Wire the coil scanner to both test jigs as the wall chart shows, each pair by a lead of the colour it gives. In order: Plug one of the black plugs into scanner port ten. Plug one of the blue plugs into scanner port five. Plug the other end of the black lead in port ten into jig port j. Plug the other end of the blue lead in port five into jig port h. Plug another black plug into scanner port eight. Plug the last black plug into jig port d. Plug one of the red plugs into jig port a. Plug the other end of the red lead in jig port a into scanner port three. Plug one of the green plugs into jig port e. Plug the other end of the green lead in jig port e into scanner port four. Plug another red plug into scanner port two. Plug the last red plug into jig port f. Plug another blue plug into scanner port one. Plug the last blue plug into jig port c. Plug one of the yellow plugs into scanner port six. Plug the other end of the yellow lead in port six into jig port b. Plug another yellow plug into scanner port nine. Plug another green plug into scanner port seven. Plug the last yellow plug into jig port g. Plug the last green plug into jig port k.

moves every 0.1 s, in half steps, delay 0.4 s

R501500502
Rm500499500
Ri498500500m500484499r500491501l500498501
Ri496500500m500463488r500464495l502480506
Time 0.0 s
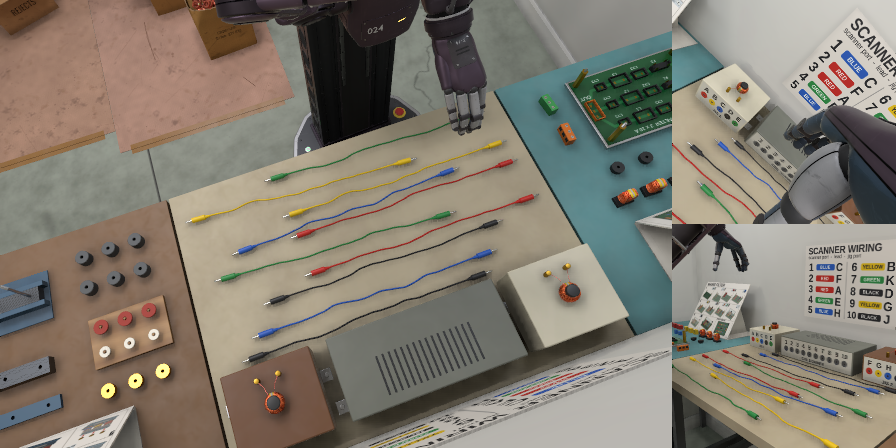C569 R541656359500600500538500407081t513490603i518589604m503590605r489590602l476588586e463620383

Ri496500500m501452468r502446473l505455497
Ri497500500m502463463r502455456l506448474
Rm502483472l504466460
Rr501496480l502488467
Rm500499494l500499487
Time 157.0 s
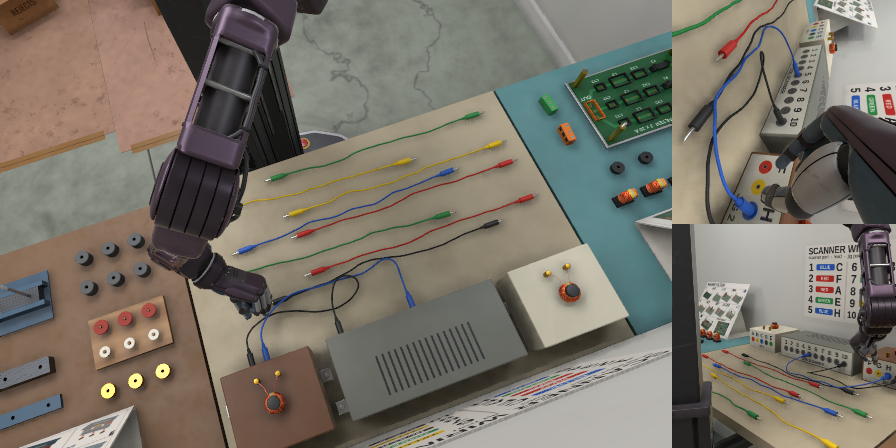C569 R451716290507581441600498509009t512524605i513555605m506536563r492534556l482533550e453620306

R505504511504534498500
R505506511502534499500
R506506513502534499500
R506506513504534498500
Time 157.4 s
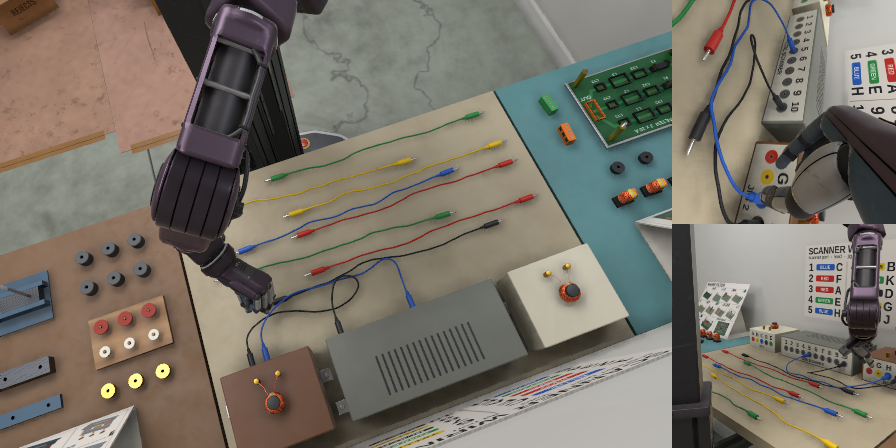C569 R452717292494582443599497486009t512524605i513555605m506536563r492534556l482533550e453620306

R505504511504534498500
R505504511504534498500
R505504511503534501500
R505506511502536499500
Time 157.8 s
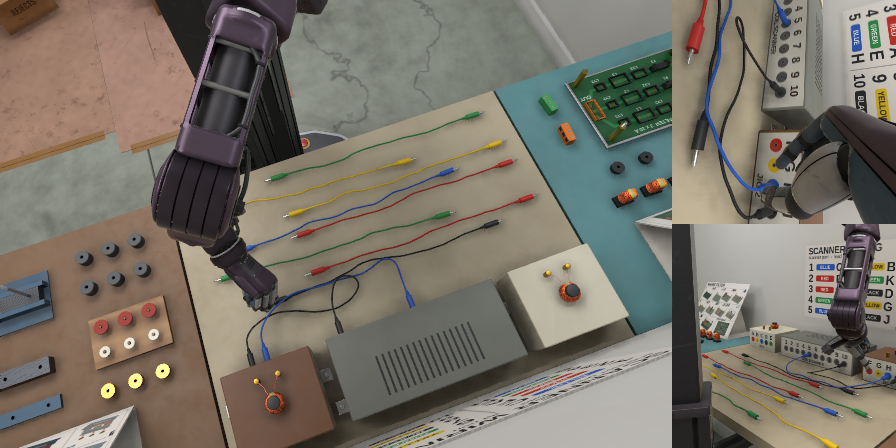C569 R452718294483583447593496463009t512524605i513555605m506536563r492534556l482533550e453620306

R505506511504534498500
R503506512504534498500
R505504511504534498500
R504504509502534499500
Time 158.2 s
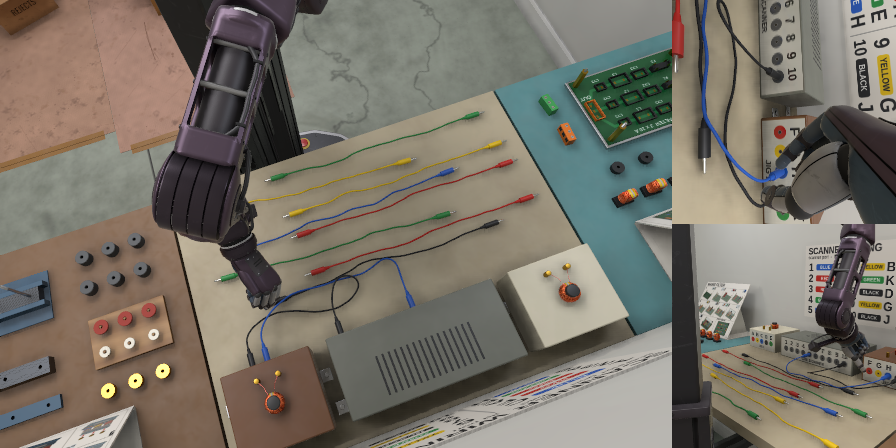C569 R453719296472584454582496443009t512524605i513555605m506536563r492534556l482533550e454620305

R504504509502534499500
R504504509503534501500
R505506511504534500500
R505510511503534501500
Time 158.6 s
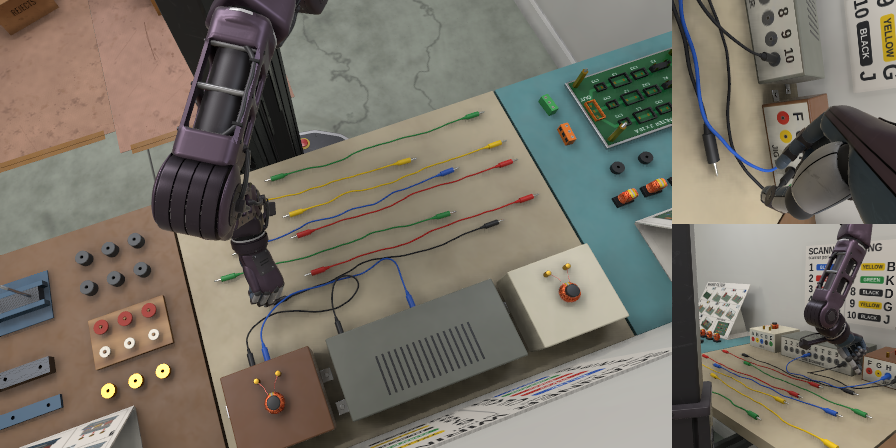C569 R453721298463586464567497425009t512524605i513555605m506536563r492534556l482533550e453621306

R505518511501532502500
R506532508497524508500
R508542507495514513500e480560514
R509538509497506512500e498554510
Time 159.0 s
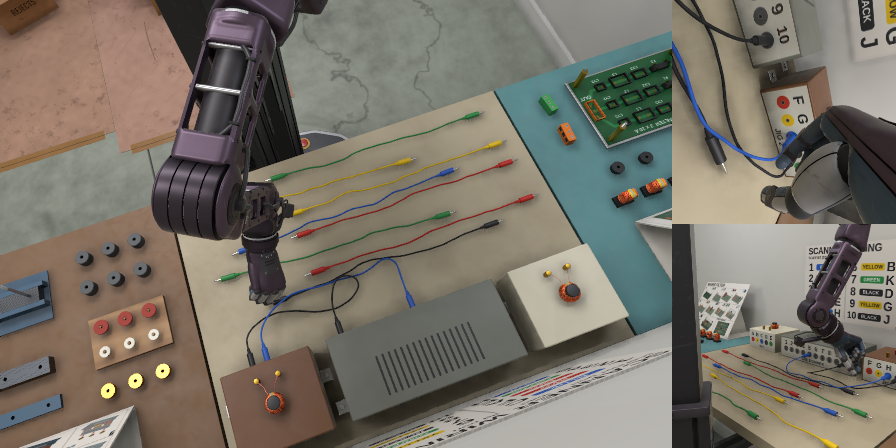C569 R453722299456586475548499412009t512524605i513555605m506536563r492534556l482533550e453622306

R508526507498502510500e521532501
R504514503e533516495
R504514505500500504500e539512495
R505512502498500505500e544512495
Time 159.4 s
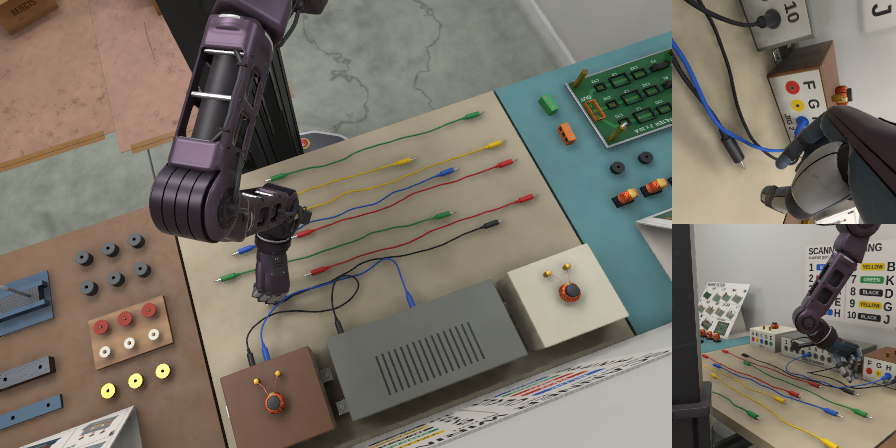C569 R454727301449584482532499405009t512524605i513555605m506536563r492534556l482533550e450629307

R504510500e547512496
R504512498496498506500e546514498
R504510498
hold
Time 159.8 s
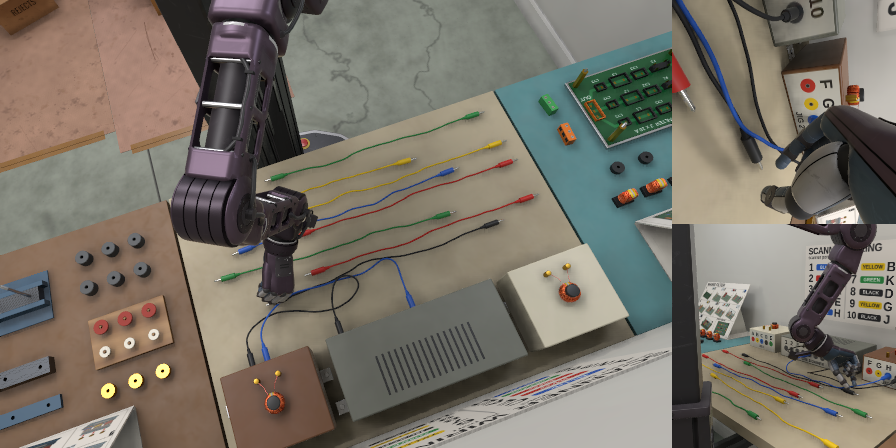C569 R454732302445582482531500405009t512524605i513555605m506536563r492534556l482533550e455635307

hold
hold
hold
R504498498
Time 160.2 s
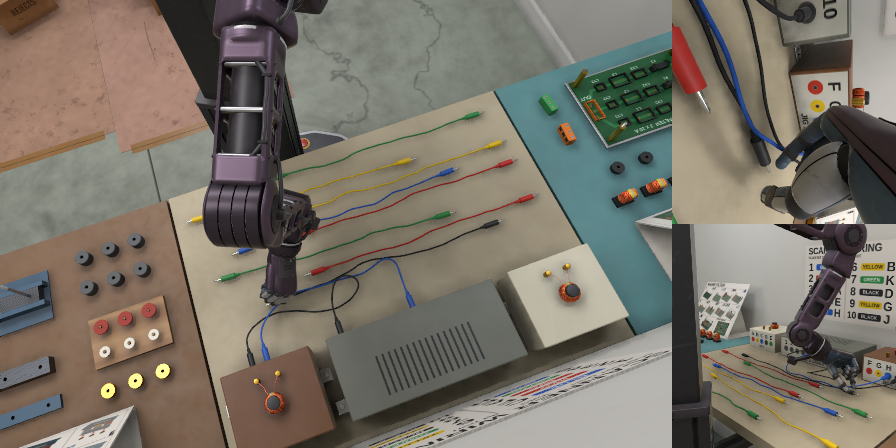C569 R455734301442579480532499405009t512524605i513555605m506536563r492534556l482533550e463637307

R507500497
R508500494
R510500493
R512500492
R513502494
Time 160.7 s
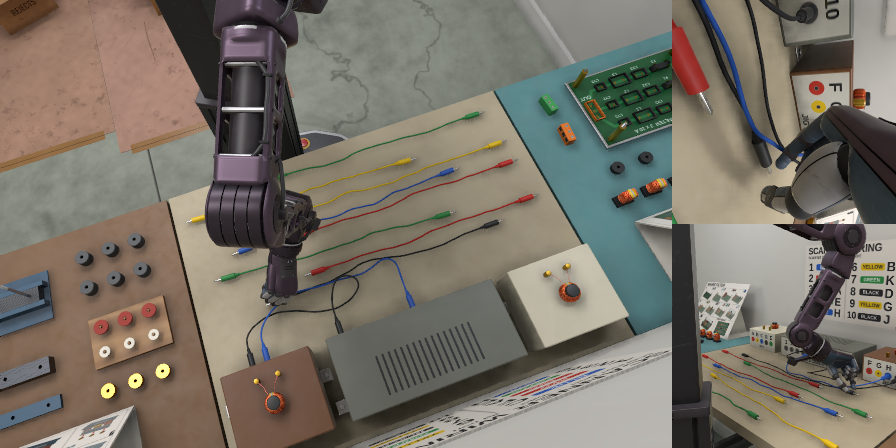C569 R455734301442579480532500405009t512524605i513555605m506536563r492534556l482533550e463637307

R514504498
R513506500e515506499
R512506503
R509504505
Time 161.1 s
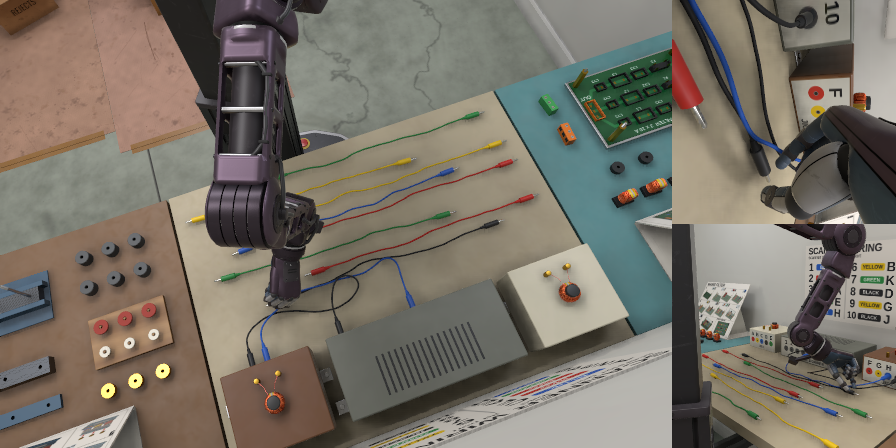C569 R457734300442579480532499405009t512524605i513555605m506536563r492534556l482533550e463637307

R506502504
R506502504
R505502502
R504502503
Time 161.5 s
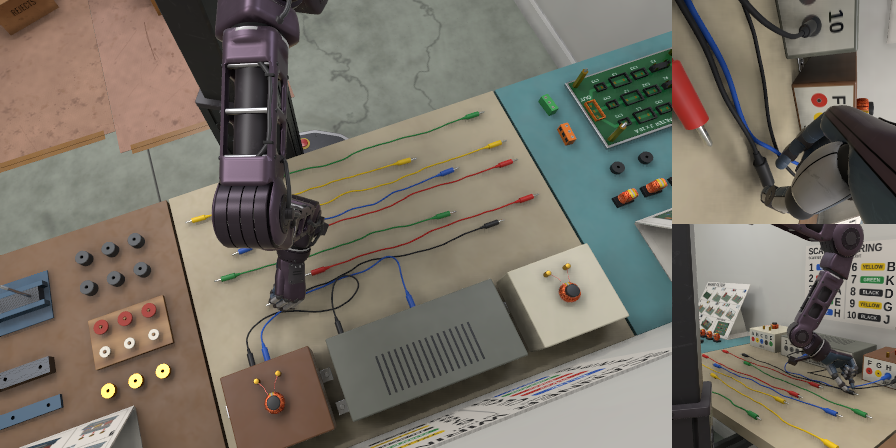C569 R459736299442579480532499405009t512524605i513555605m506536563r492534556l482533550e466638307

hold
hold
hold
hold
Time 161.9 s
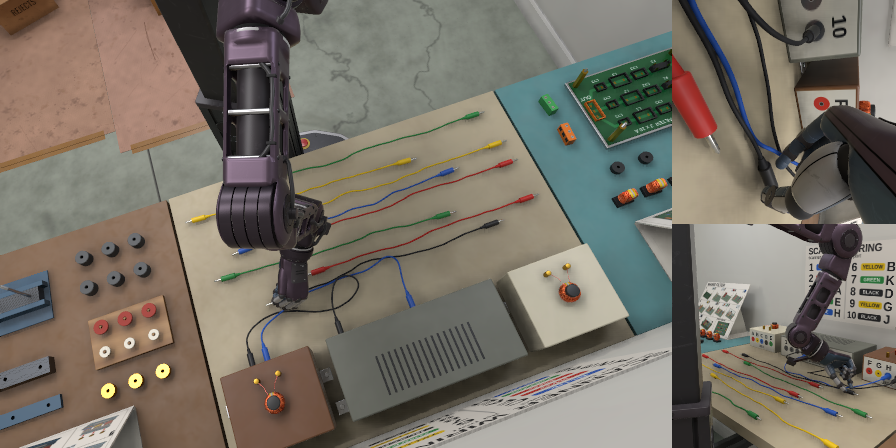C569 R460736300442579480532500405009t512524605i513555605m506536563r492534556l482533550e467639307

R504500503
R504500505499502503500
R507500506
R506500504
R506502504
hold
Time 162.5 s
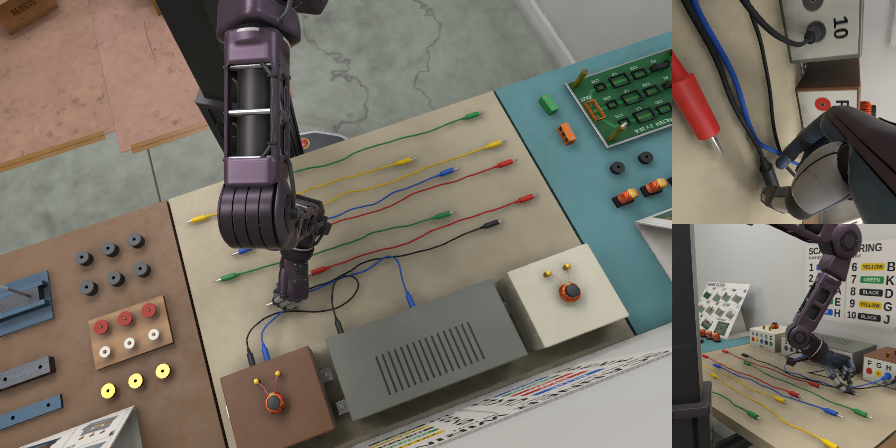C569 R461737300442579480532500405009t512524605i513555605m506536563r492534556l482533550e467639307

R504500505
R502500504
hold
hold
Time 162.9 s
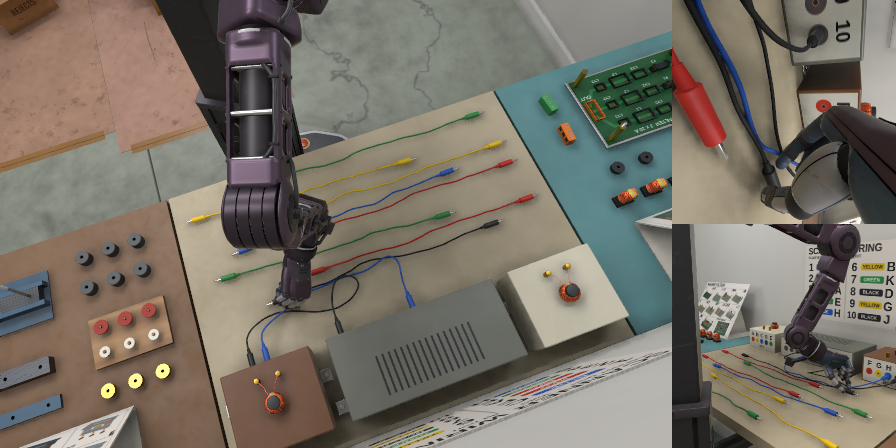C569 R462737300441578480531500405009t512524605i513555605m506536563r492534556l482533550e468640307

hold
hold
R501502502
R501504502
R501504502
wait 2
